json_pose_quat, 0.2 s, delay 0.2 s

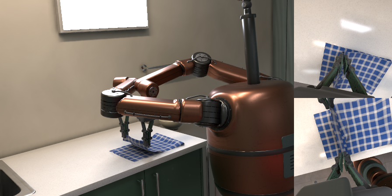R 435 275 987, 17 -1 -99, -1 -100 1, 4. L 623 272 988, 0 0 -100, -1 -100 0, 4. Camera -757 1188 1494, 77 -61 -19, -62 -78 -7
{"right": {"position": [0.435, 0.275, 0.987], "rotation": [0.004, 0.996, -0.005, 0.086], "gripper": 0.004}, "left": {"position": [0.623, 0.272, 0.988], "rotation": [0.002, -1.000, 0.004, 0.001], "gripper": 0.004}}

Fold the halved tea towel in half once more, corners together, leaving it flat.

{"right": {"position": [0.437, 0.302, 0.955], "rotation": [0.003, 0.996, 0.003, 0.088], "gripper": 0.006}, "left": {"position": [0.624, 0.301, 0.956], "rotation": [0.002, -1.000, 0.003, 0.000], "gripper": 0.000}}
